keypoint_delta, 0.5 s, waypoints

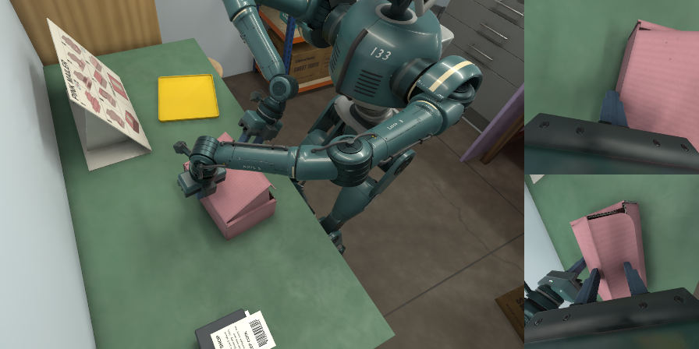R -1 685 608, -44 85 -30, 70 53 47, 42. L -117 754 511, -16 98 14, 82 5 57, 0. Base. Camera 823, 6 79 61, 100 -7 0

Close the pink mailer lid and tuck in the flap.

R500499499502501503495497498 L508500506500500500500500500 B500500500
